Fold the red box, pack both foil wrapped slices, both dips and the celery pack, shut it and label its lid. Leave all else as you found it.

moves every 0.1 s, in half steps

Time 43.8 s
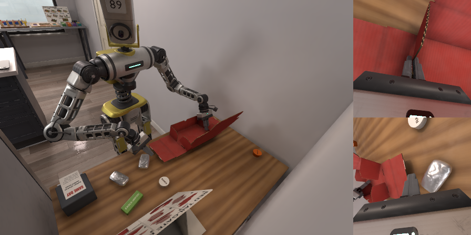C538 R483675393561579502434553446000e377635387 L569685463525586456424489435006e505643539

R531550525 L498510502
R531542525 L498510502498502500500
R524510520
R517476517
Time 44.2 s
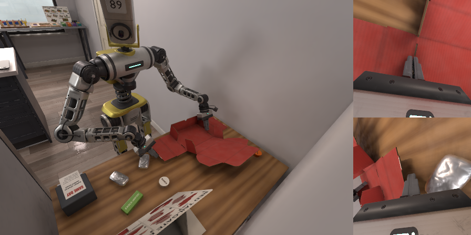C538 R489683398561579502434553446000e383641392 L569685463524586456424489436002e505643539

R517454515500502498500 L496510501500502498500
R519444515 L496510501503502495500
R524442518498500500500e537506493 L496510501504502491500
R531446523494502503500e552510496 L496508501504500491500
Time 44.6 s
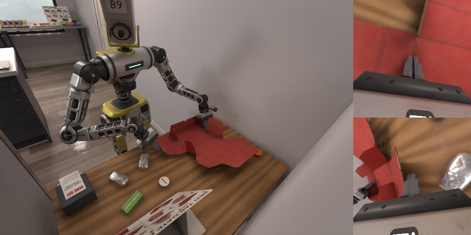C538 R493671402562578501434553446000e389642391 L569686463526587458424492436002e505643539

R536454528492502503500e564516506 L496508503504500491500
R540458531491502504500 L496508503504500491500
R543464535489502508500 L496510501503502493500
R543468535488502510522 L496510501503502495500
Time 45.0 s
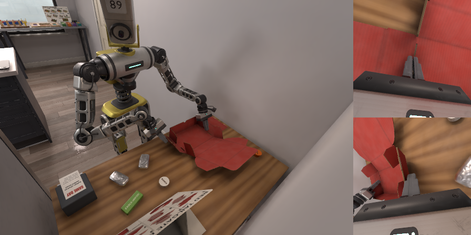C538 R501662408559581494431546444000e405645394 L569685463531587461423499436002e505643538

R538474530484502515500
R529478523483502515500
R515486516488502510500
R505496505
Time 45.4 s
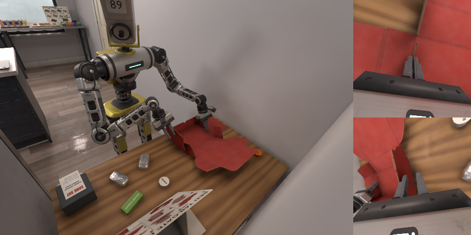C538 R508657414550585484426533441022e422645397 L569686463531587462423499436002e505644538

hold
hold
hold
hold
R484516481509496492478
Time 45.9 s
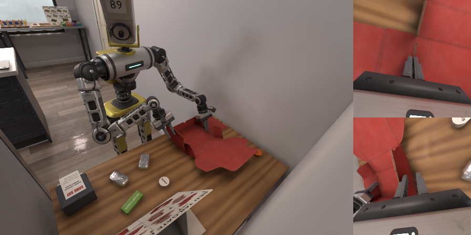C538 R508657414550585484426532441022e422645397 L569686463531587462423500436002e505644538

R464534462516494485500
R453540456512496490500
R454532460504496499500
R470494461486486515500
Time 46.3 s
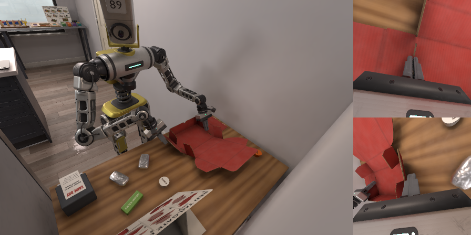C538 R498664405556583493431541441000e402645392 L569686463532587462423500436002e504644538

R493458461468470526500
R535456469454446529500
R572470481449428530500
R589480488447422532500
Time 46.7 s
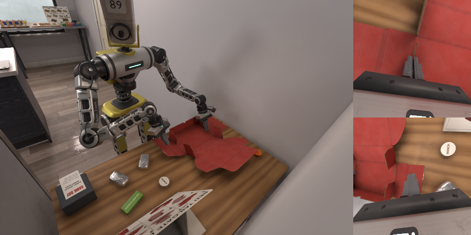C538 R505657398543589484455506411000e420635381 L569686463532587463424500436002e504644538

R592486491447420534500
R591494499451418533500
R592504505456416535500
R597514507458418536500
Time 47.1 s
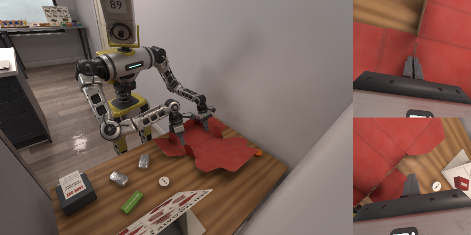C538 R525656397532591473520466408000e444621381 L569686463532587463424500435002e504644538

R594526503464426535500
R571554497478452522500
R541574492491480508500
R509556504498494500500
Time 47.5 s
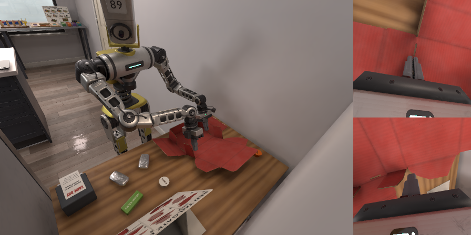C538 R541666396526591467558458430000e458614390 L569686463532587463424500435002e504644538

R486522521 L498508502498500498532
R475500529502500500500
R474494533502500502500e492502491
R472494538 L496510503498502500500
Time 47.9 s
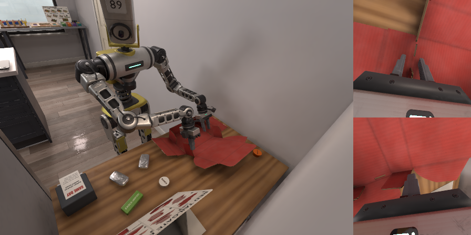C538 R537667402527591468558458431000e456616389 L569686463533587462424500435034e504644538

R466498539502500502500
R465508541 L498508502
R467514541
R470522538
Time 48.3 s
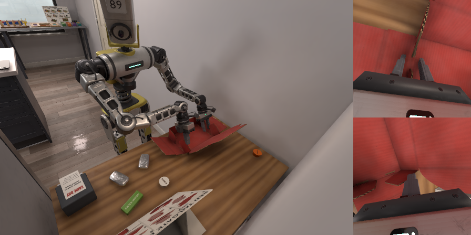C538 R530666410527591468558458431000e454619389 L569686463532587462423500436034e504644538

R475528531
R480530522
R484530515
R493526505
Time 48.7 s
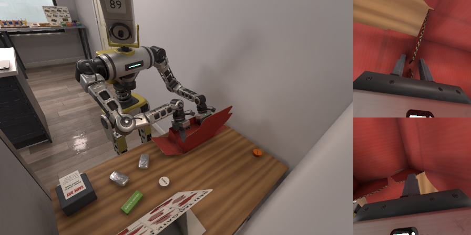C538 R525668416527591468558458431000e453621390 L569686463532586462423500436034e504644538

hold
hold
R501522494 L500508500
R499526496 L502508498
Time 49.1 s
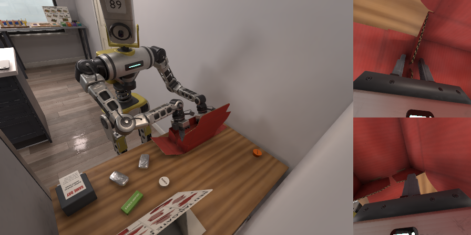C538 R525668417527591468559459430000e453622390 L569686463532587462423500436034e504644538

R499528496 L503508495
R501528494 L503508493
hold
R499518494
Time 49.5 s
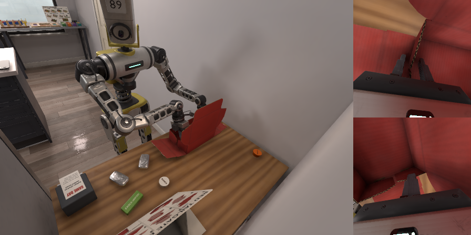C538 R525670417527591468559458430000e453622391 L569686463532587462423500436034e505644538

hold
L502506498500500500466
hold
hold
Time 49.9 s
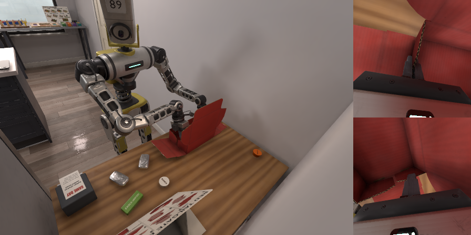C538 R525670417527591469559458430000e452622391 L569686462532587462423500436003e505644537

hold
hold
hold
R499510494
R499502494
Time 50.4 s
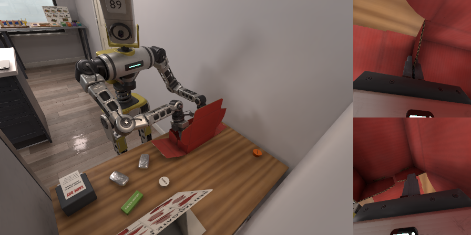C538 R524670417527591469559459430000e452622390 L569686462532587462424500435002e505644537

R499494496
R501486496
hold
hold
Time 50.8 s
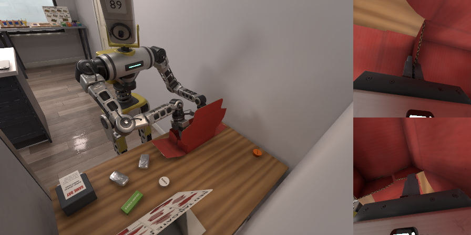C538 R524668416527591468559459430000e453621390 L569686462532587462424500435002e505644537

R500500500
hold
R498498500502506500500
R488482502510532490500
R474466503518558478500
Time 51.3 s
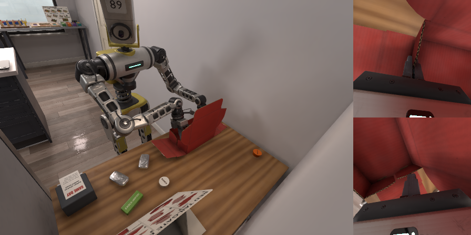C538 R522665417527591469543460419000e452622390 L569686462532587462424500435002e505644537

R450472485530568474500
R433484468539566470500
R427490459543566470500
R427492459545566469500
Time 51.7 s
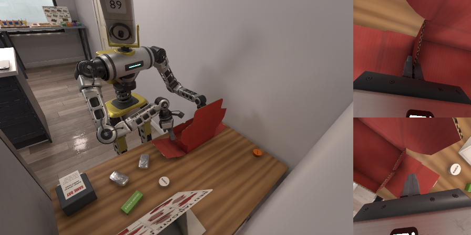C538 R507660410535592482489485402000e434632384 L569686462532587462424500435002e505644537

R429492456545566469500e374532481
R431492456545566469500e370524488
R435506455547562469500
R441526456549556471500
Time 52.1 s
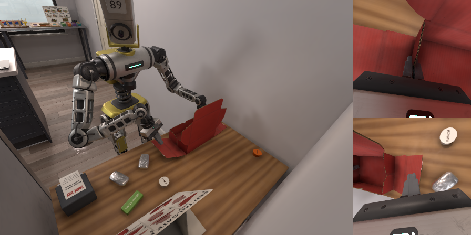C538 R492661400550586494445526421000e404638382 L569686462532587462424500435002e505644537

R452544458550546472500
R467556463544536476500
R493556485526520487500
R516552511508506497500
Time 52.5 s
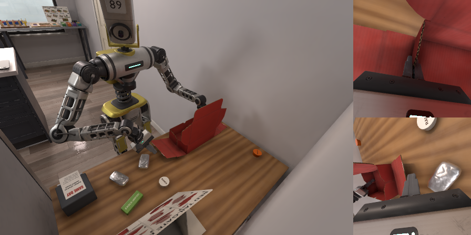C538 R487672395562579504435553445000e382637387 L569686462532587462424500435002e505644537

R529550525
R531546525
R526516520 L500508502
R522484518
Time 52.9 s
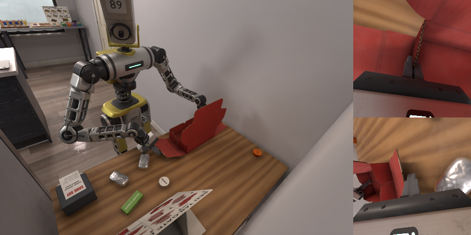C538 R493678400562579503435553445000e387642392 L569686462532587462424500435002e505644537

R524460520498502500500
R526446522496502501500
R531442527492502501500
R536446532491502504500
